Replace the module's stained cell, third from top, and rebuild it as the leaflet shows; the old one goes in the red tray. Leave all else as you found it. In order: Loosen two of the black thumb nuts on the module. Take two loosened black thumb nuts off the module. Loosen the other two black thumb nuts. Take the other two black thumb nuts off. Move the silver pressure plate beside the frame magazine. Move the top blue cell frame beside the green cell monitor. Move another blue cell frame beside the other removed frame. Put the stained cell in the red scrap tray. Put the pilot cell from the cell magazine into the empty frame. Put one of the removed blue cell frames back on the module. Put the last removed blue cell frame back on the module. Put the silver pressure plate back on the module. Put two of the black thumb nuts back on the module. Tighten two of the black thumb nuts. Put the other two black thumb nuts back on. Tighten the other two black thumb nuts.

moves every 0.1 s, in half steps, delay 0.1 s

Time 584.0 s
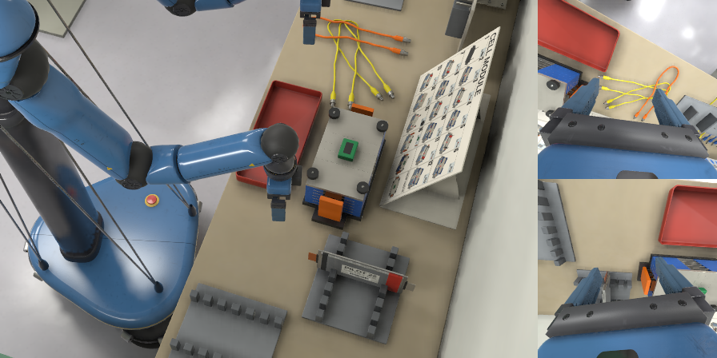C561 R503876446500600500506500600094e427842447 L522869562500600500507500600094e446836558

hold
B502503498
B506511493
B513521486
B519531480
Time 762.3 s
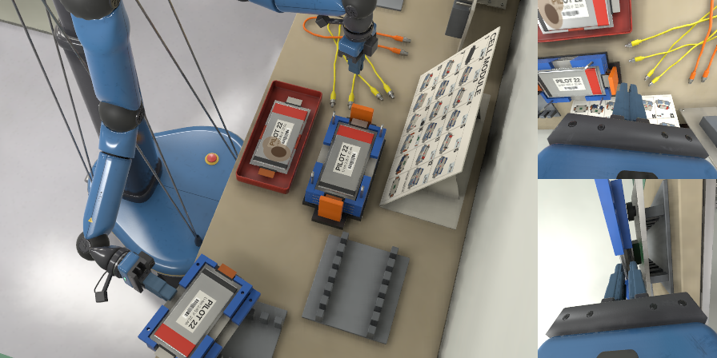C561 R445899396583499445500600500012e415850487 L549874533505600497555500583004e482841575

R506498495
hold
R500500500
R500500500500500500488
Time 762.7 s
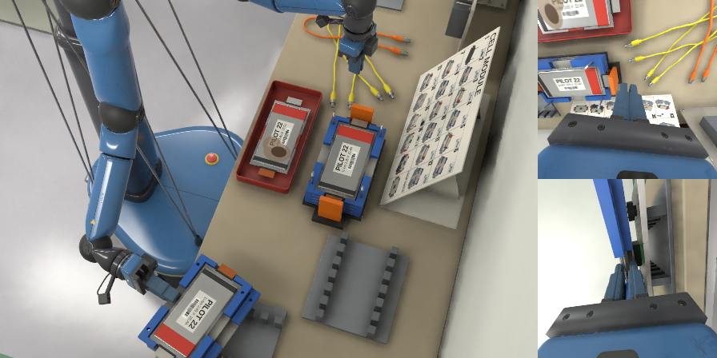C561 R446899395583499445500600500012e415850487 L549874533505600497555500583004e482841575

hold
hold
hold
hold
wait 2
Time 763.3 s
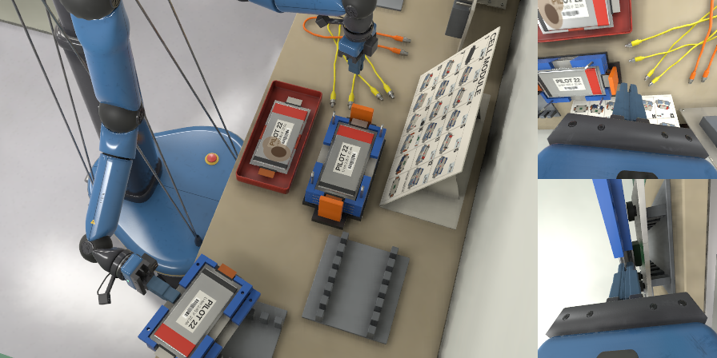C561 R446899395583500445500600500001e415850487 L549874533505600497555500583004e482841575

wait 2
R500498500
hold
R500494500498500498500
R500492500
R500486500
R500480500
R498480502
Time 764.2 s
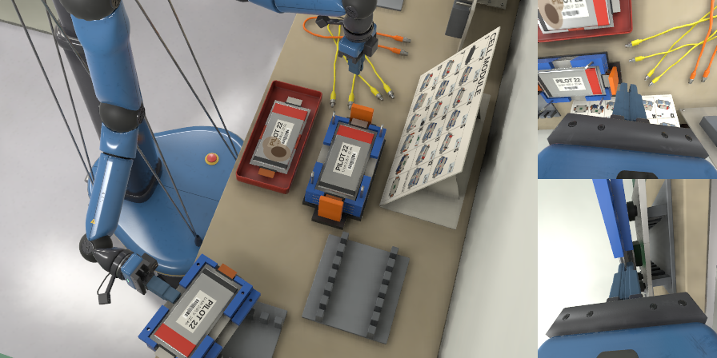C561 R446898394583500445500600500001e415850489 L549874533505600497555500583004e482841575

R498482502497498494500
hold
R500492500
R500496502496502496500
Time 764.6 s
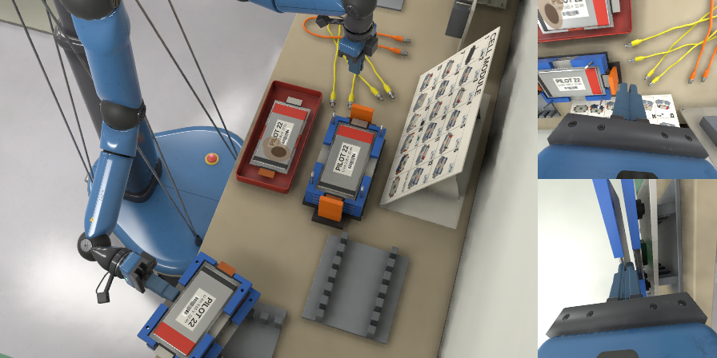C561 R446896394584499446501600500001e415850489 L549874533505600497555500583004e482841575

hold
R500494502498500496500
hold
R500492500
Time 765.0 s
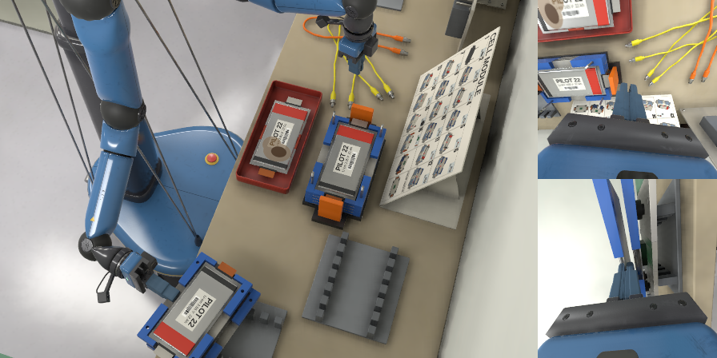C561 R446896394584499445501600499001e416850489 L549874533505600497555500583004e482841575

R508486499498498496500
R518478496
R536464494498496496500
R551454490498496496500
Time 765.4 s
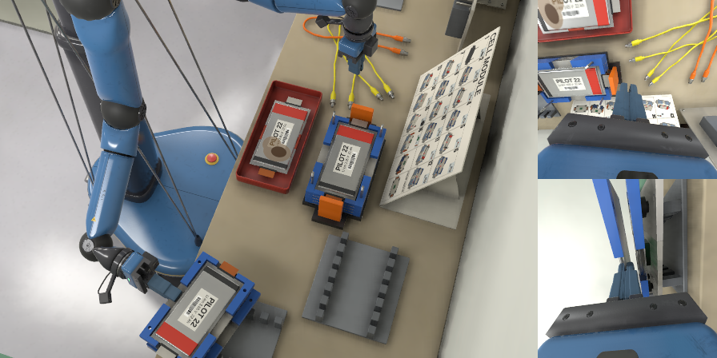C561 R449893393584499446501600500001e416850491 L549874533505600497555500583004e482841575

R565450491498494496500
R576456492498492496500
R586468497498492496500
R595478502496490496500
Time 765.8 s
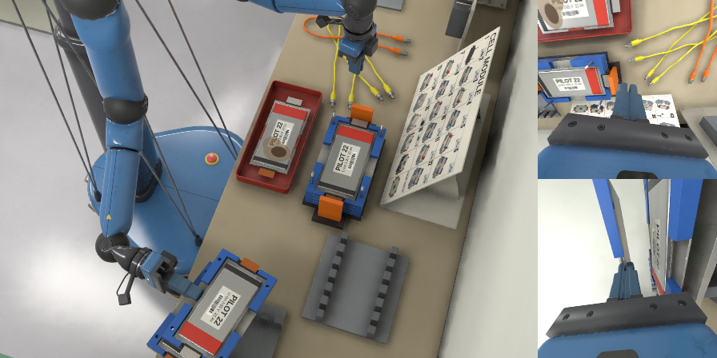C561 R465885391587499450501600500001e417850492 L549874533505600497555500583004e482841575

R598488512498490496500
R599494522498490496500
R594494536498490496500
R590492549498490496500
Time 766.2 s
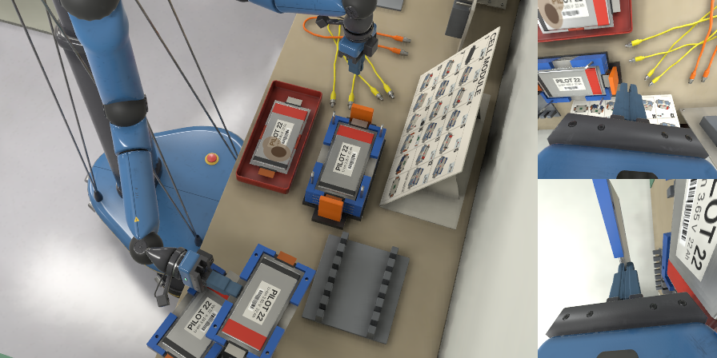C561 R487883394590498456502600499001e417850491 L549874533505600497555500583004e482841575

R583494561498490496500
R576494570498488496500
R567494577498488496500
R559494584498490496500
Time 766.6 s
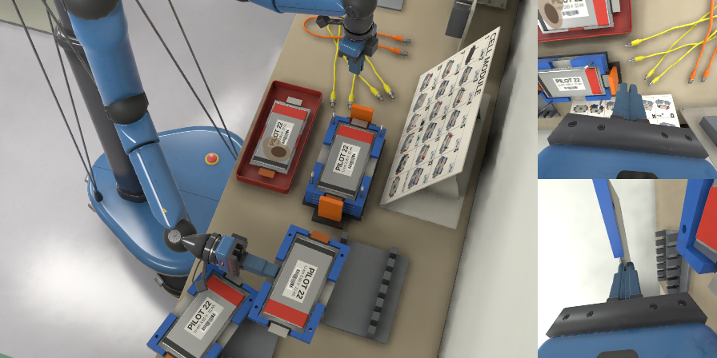C561 R505883407593498463502600500001e416850494 L550874533505600497555500583004e482841575

R552494591498492496500
R545496596498492496500
R539494596
R535492597
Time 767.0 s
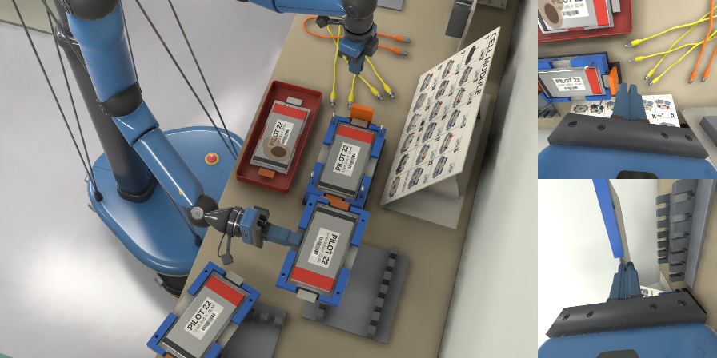C561 R516883427594498467502600500001e410849499 L550874533505600497555500583004e482841575

R528494596
R524494594
R521494584
R518494576
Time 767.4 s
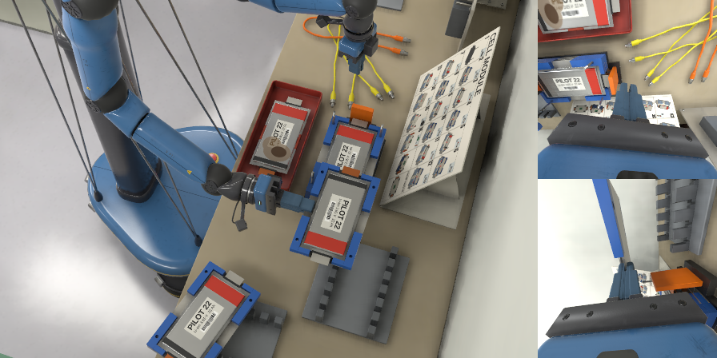C561 R523883448594498467502600499001e403849499 L549874533505600497555500583004e482841575

R516494573
R514494573
R512494575
R513494581
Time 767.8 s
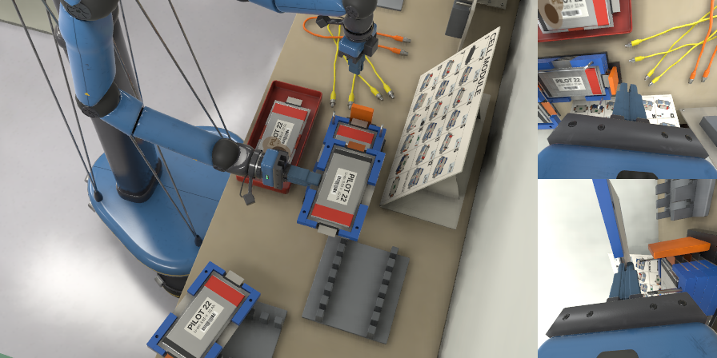C561 R526883464595498468502600499001e400848495 L550874533505600497555500583004e482841575

R516496589
R516498591
R513502581
R511506563
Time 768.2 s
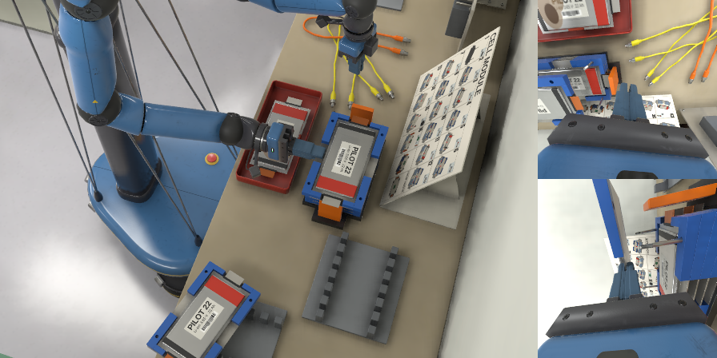C561 R530884482594498467502600499001e404849490 L549874533505600497555500583004e482841575

R506508542
R505508524
R501508510
R498504502
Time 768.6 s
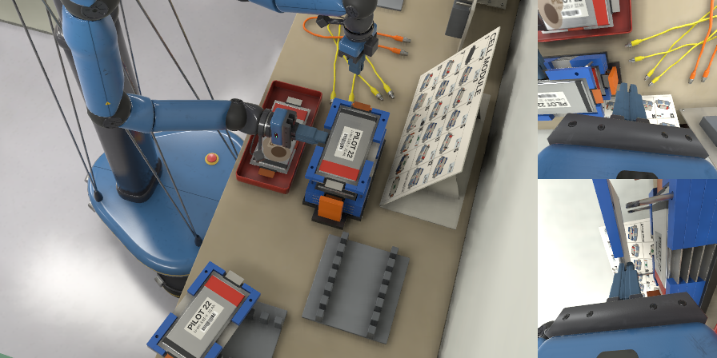C561 R531887490595498468502600499001e408850490 L550874533505600497555500583004e482841575

R498502500500498496500
hold
hold
hold
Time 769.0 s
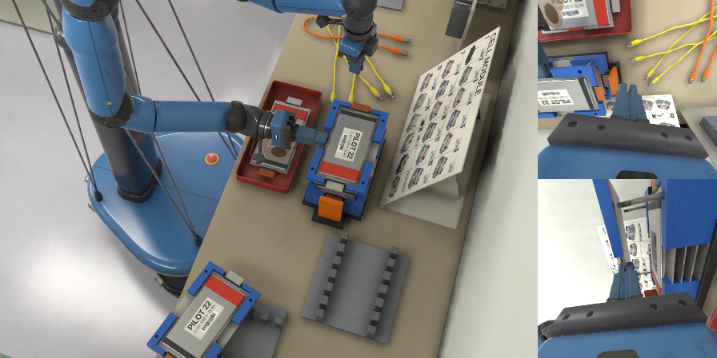C561 R531888490595498469502600499001e409850490 L550874533505600497555500583004e482841575

hold
hold
hold
hold
hold
R498492502
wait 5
R500496502
R500498502
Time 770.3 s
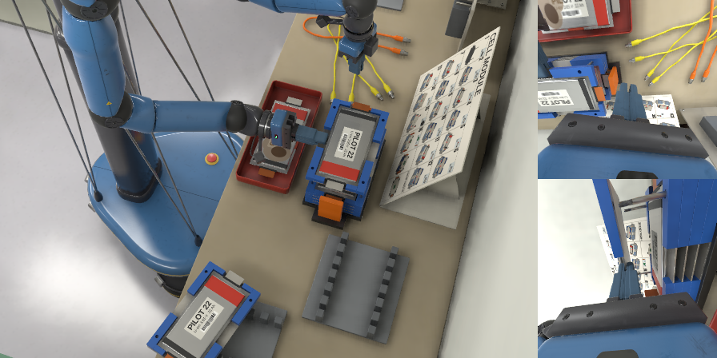C561 R531888491595498469502600500001e409850490 L550874533505600497555500583004e482841575

R500500502
R498502502500502498500
R498504502
R498506500
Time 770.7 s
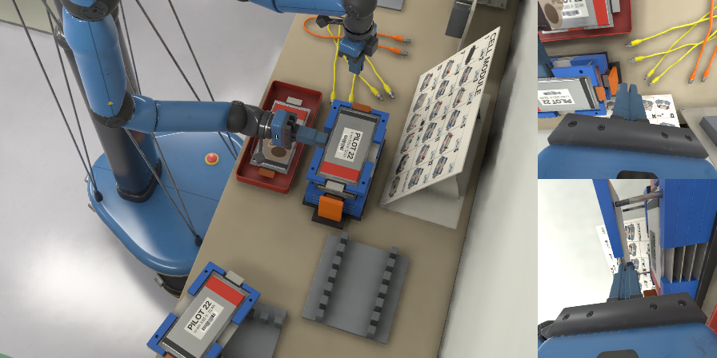C561 R531889491595499468501600500001e410850490 L550874533505600497555500583004e482841575

R498508500
R498508500500500496500
R498504500
R498504502
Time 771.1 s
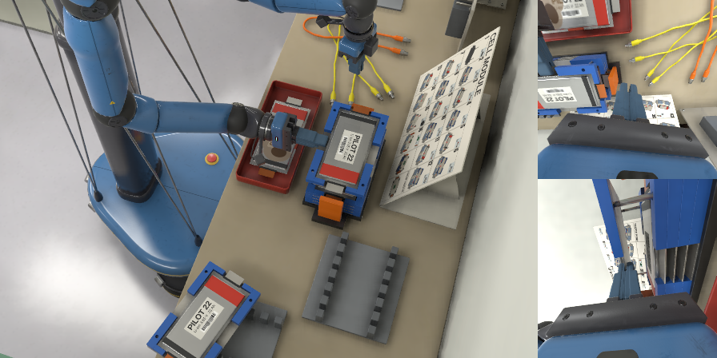C561 R531892491595499468501600500001e411850491 L550875533505600497555500583004e482841575

R498504502
R498506500
R498506500
R498510500
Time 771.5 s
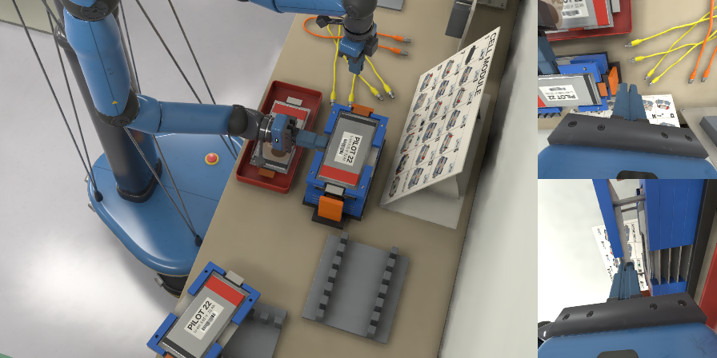C561 R531894491595498468502600499001e412850491 L549874533505600497555500583004e482841575

R500498500500500496500
R498498500500500498500
hold
R498498500500500498500
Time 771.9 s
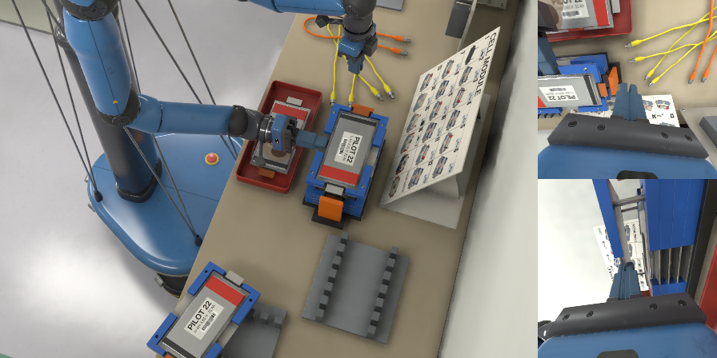C561 R531894491595497468503600499002e412850491 L549875533505600497555500583004e482841575

hold
hold
R498498502500498498500
hold
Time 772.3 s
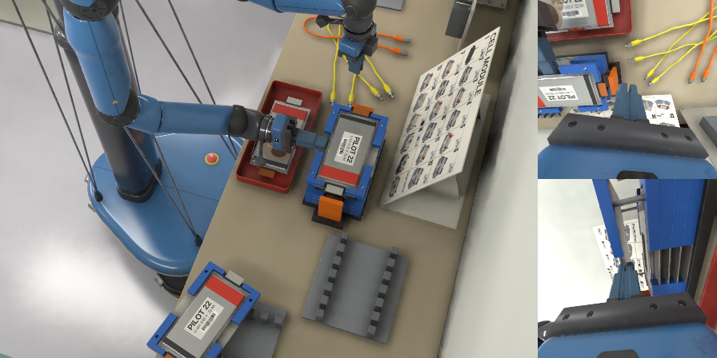C561 R531894491595498468502600499001e412850491 L549874533505600497555500583004e482841575

hold
R498498502500502498500
R496498500
R496500500500504496500
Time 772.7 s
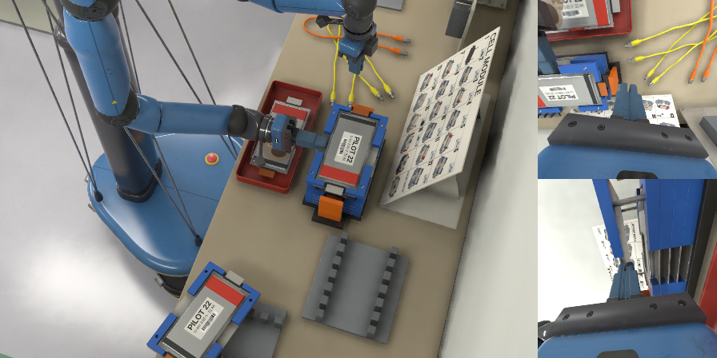C561 R531894491595498468502600499001e412850491 L549874533505600497555500583004e482841575

R496500498
R498500498500500498500
R498500498500498498500
R500500500
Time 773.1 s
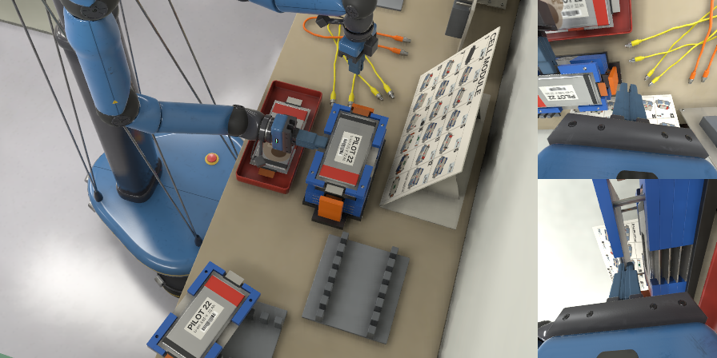C561 R531894491595498468502600499002e412850491 L549874533505600497555500583004e482841575

hold
R502500502500500498500
R500504502500502498500
R498506500
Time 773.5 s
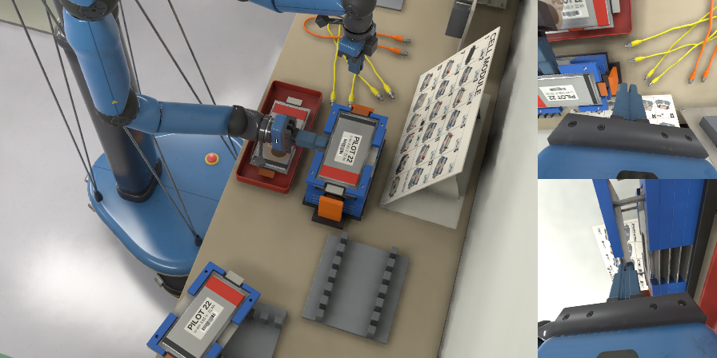C561 R531894491595498468502600499001e412850491 L549874533505600497555500583004e482841575

R498506500
hold
hold
R498504502
R498502502500504500500
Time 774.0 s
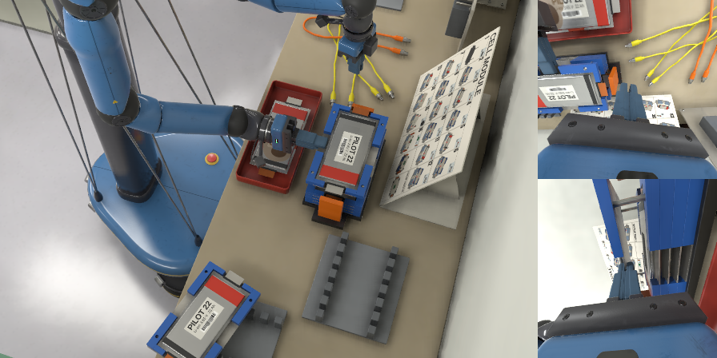C561 R531894491595497468503600499002e413850491 L549874533505600497555500583004e482841575

R498500502
R496500502500500498500
R496500500500498498500
R496502500500496498500
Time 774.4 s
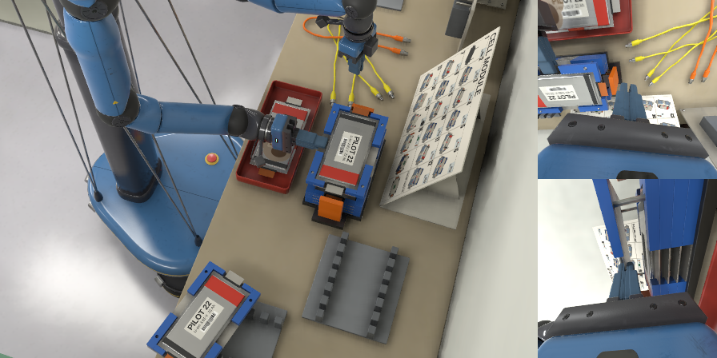C561 R531894491595497468502600499001e412850491 L549874533505600497555500583004e482841575

R498502498500498498500
R500502498500500498500
R502502498500502498500
R502502500500504498500
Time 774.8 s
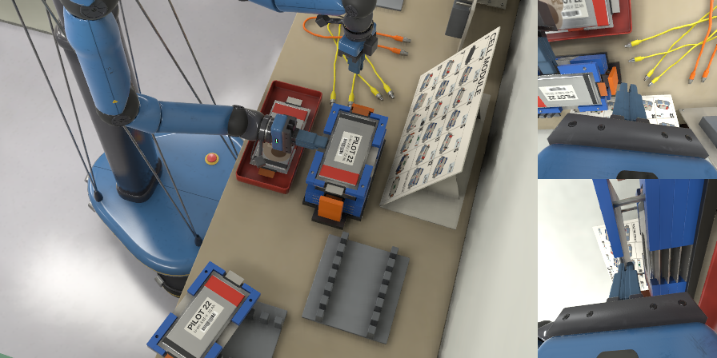C561 R531894491595497468503600499001e413850491 L549874533505600497555500583004e482841575

R502502502
R500502504500500500500
R500504502
R498506500500498498500
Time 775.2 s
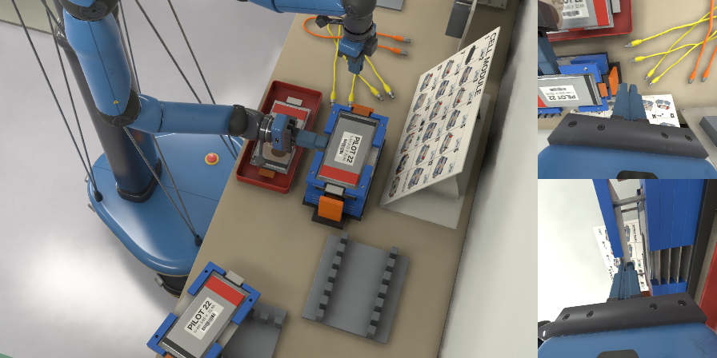C561 R531894491594498467502600499001e413850491 L549874533505600497555500583004e482841575

hold
hold
hold
R498504504500496500500
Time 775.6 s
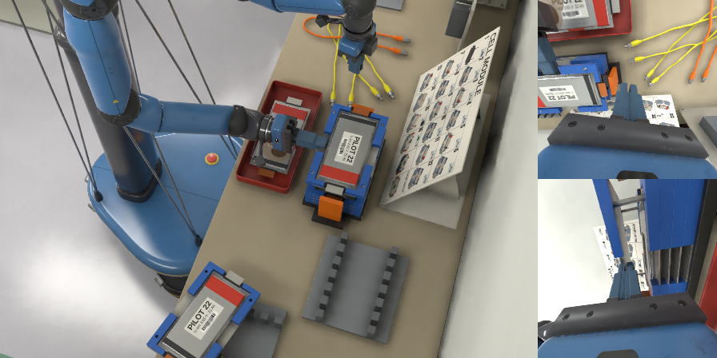C561 R531894491595497467503600499001e413850491 L549874533505600497555500583004e482841575

R497502506500494500500
R496502504500496500500
R494502501500500500500
R496502498500504500500
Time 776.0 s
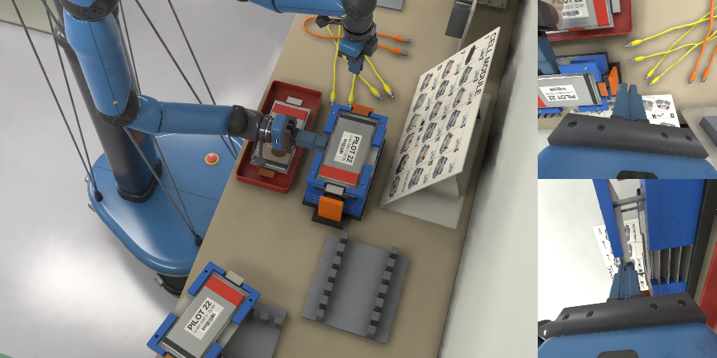C561 R531894491595497468503600499002e412850491 L549874533505600497555500583004e482841575

R496502496500506498500
R500502496500504498500
R502502498500500498500
R502502500500496498500
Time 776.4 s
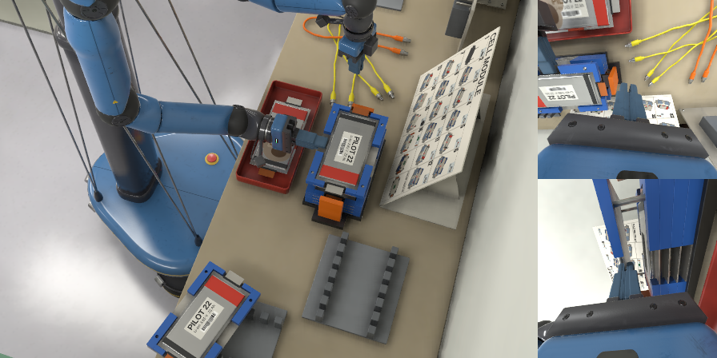C561 R531894491595497468502600499001e413850491 L549874533505600497555500583004e482841575

R502502504500494498500
R503498506500498498500
R499492506500502496500
hold
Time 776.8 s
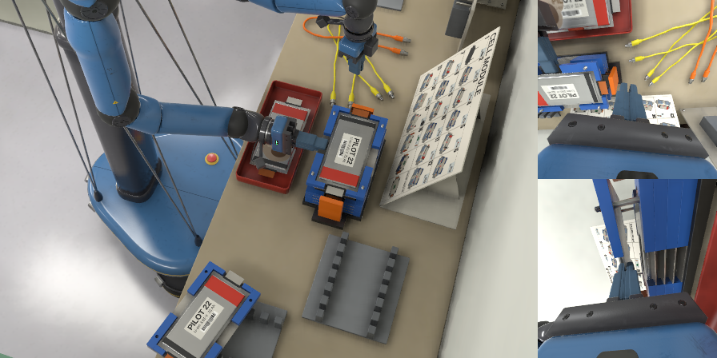C561 R531895491595499468501600500001e412850491 L550875533505600497555500583004e482841575

R498492502
hold
hold
hold
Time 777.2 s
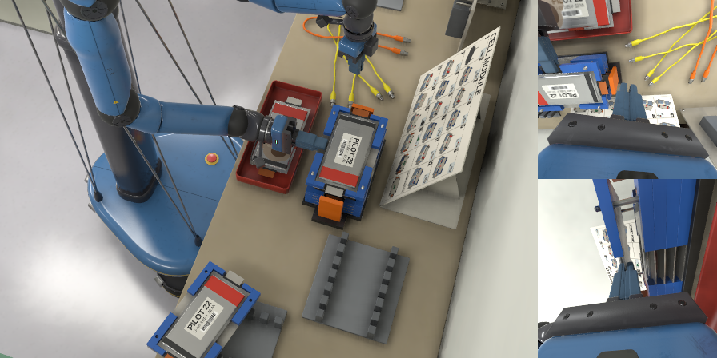C561 R531895491595499468501600500001e413850491 L550874533505600497555500583004e482841575

R500494500
R500496502
R498498502
R498502502
R498504502
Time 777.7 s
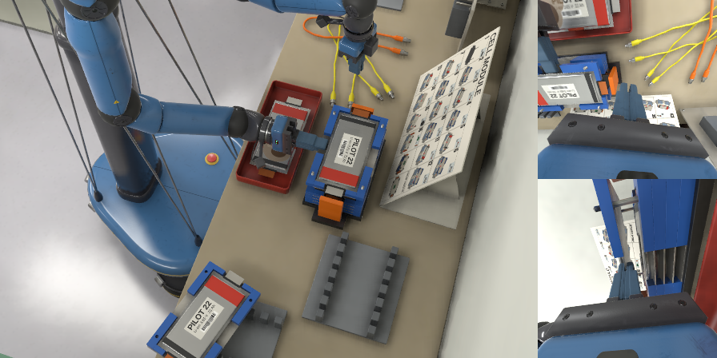C561 R531896491595498468502600500001e413850491 L549874533505600497555500583004e482841575

R500506502
R498506502
R498506502
R498506502
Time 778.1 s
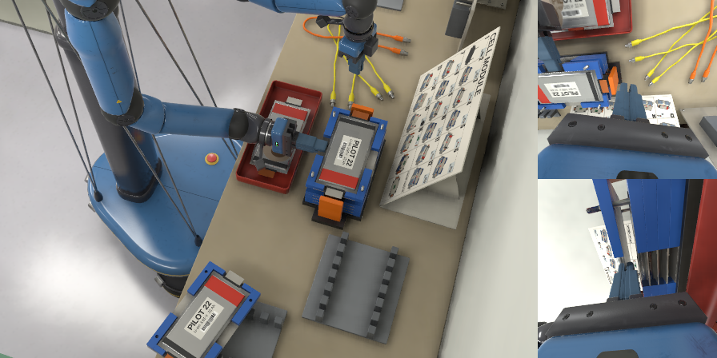C561 R531898491595498468502600500001e415850492 L549874533505600497555500583004e482841575

R498506502
R500506502
R500506502
R498504502
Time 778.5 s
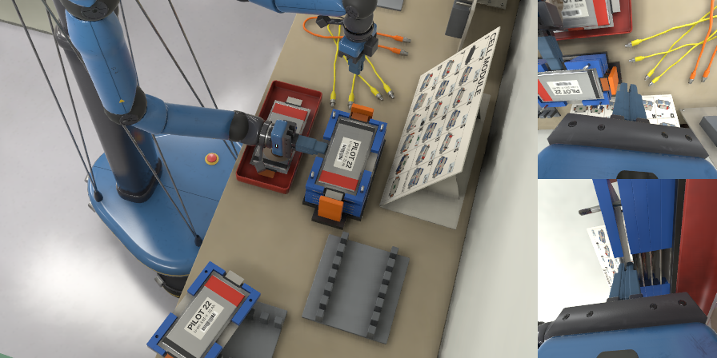C561 R531901491595498468502600500001e417850493 L549874533505600497555500583004e482841575

R498504502
R498504502
hold
R498498502
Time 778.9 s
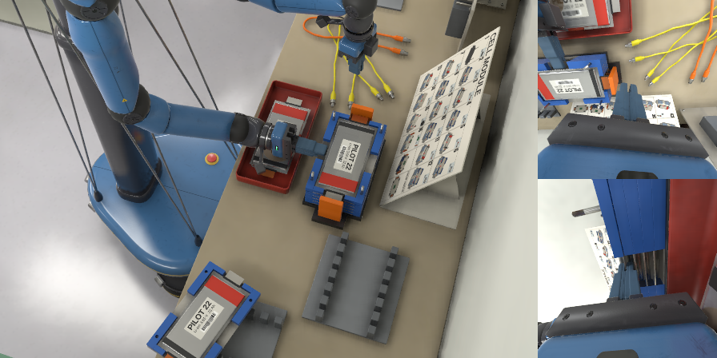C561 R531902491595498468502600500001e418850493 L550874533505600497555500583004e482841575

hold
hold
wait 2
R498498502500500498500
hold
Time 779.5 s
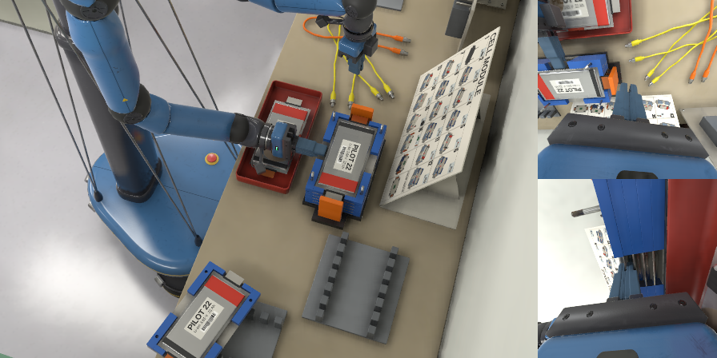C561 R531902491595498468502600500001e419850493 L549874533505600497555500583004e482841575

R498498502500500498500
R498498502500500500500
hold
hold
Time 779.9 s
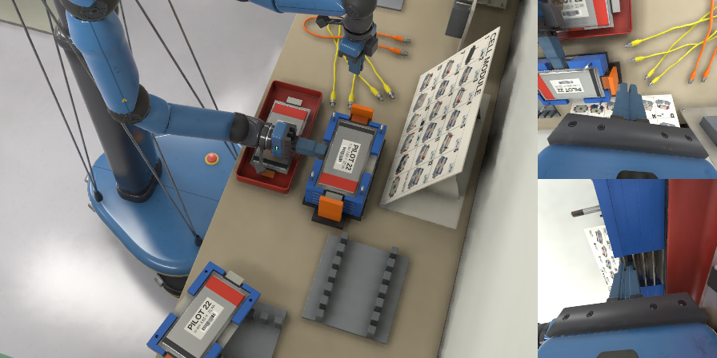C561 R531902491595499468501600500001e418850493 L549874533505600497555500583004e482841575

R498500502502500502515
R498500502502500502506
hold
R498500502500500500500
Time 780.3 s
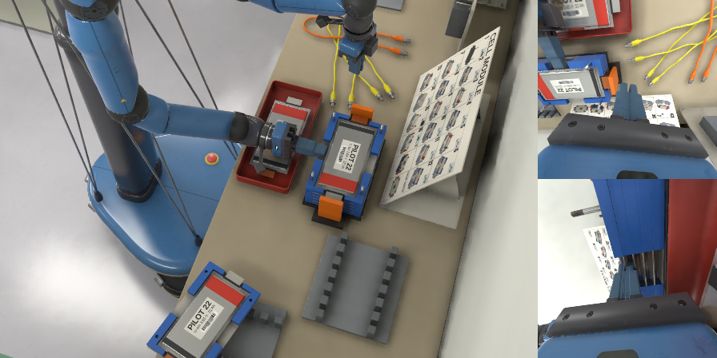C561 R531902491595500468500600500001e418850493 L549874533505600497555500583004e482841575

hold
R498502500
hold
hold
hold
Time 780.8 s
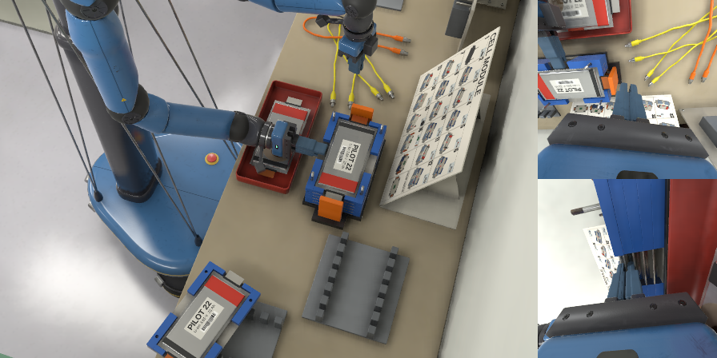C561 R531902491595500468500600500005e418850493 L549874533505600497555500583004e482841575

hold
hold
R500504498
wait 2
R500504498
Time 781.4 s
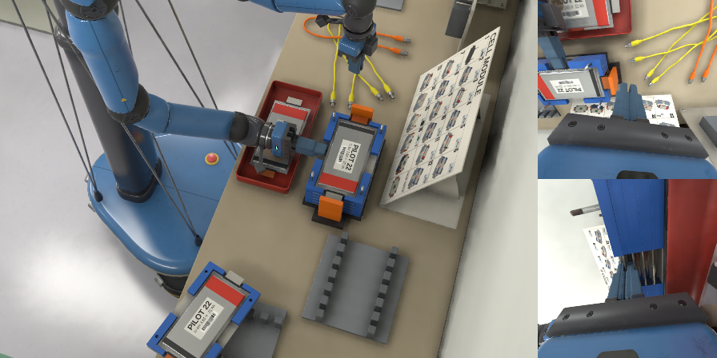C561 R531903491595500468500600500004e418850493 L549874533505600497555500583004e482841575

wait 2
R498504498500500502500
R494504499
R484504502
R474504505500500504500
R467504510
